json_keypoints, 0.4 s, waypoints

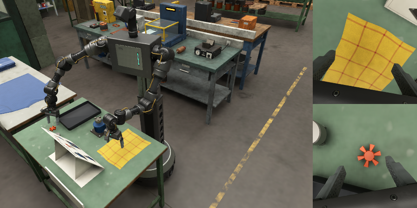R 513 -587 58, 33 5 -94, 15 -99 -1, 78. L 551 96 152, 0 0 -100, 0 -100 0, 110. Base. Camera 1362 889 1289, -70 -39 -60, -46 89 -4
{"right": {"points": [474.4, -593.3, 171.4, 506.1, -538.4, 58.4, 520.8, -635.1, 57.9]}, "left": {"points": [551.5, 95.5, 272.5, 551.5, 30.5, 152.4, 551.5, 160.5, 152.5]}, "base": [0.0, 0.0, 0.000]}

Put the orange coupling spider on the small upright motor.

{"right": {"points": [491.2, -601.3, 137.1, 522.5, -549.2, 24.1, 537.7, -638.8, 23.6]}, "left": {"points": [552.0, 95.6, 272.1, 552.0, 30.6, 152.1, 552.0, 160.6, 152.1]}}
